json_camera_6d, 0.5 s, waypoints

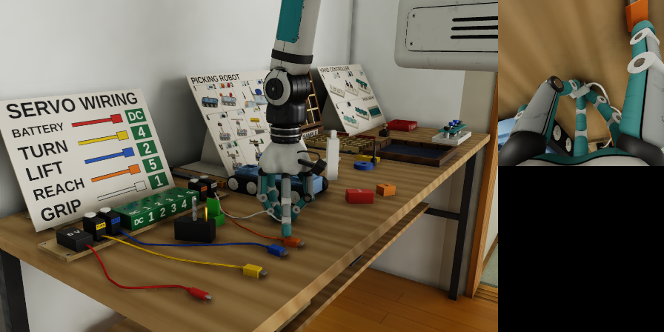R 71 95 910, 0 97 26, -94 -9 33, 14, tips 0 -16 147, 102 -33 138, 9 12 147, -9 12 147, -100 -33 139. Base. Camera 342, 0 -97 -26
{"arm": {"position": [0.071, 0.095, 0.910], "rotation": [-0.343, 0.241, -0.908, -0.939, -0.089, 0.331], "gripper": 0.014, "thumb": [0.000, -0.016, 0.147], "index": [0.102, -0.033, 0.138], "middle": [0.009, 0.012, 0.147], "ring": [-0.009, 0.012, 0.147], "little": [-0.100, -0.033, 0.139]}, "base": [0.000, 0.000, 0.000]}

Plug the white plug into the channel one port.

{"arm": {"position": [0.039, 0.045, 0.927], "rotation": [-0.704, 0.183, -0.686, -0.710, -0.180, 0.680], "gripper": 0.000, "thumb": [0.000, -0.010, 0.144], "index": [0.094, -0.030, 0.143], "middle": [0.006, 0.008, 0.144], "ring": [-0.006, 0.007, 0.145], "little": [-0.093, -0.030, 0.143]}, "base": [0.000, 0.000, 0.000]}
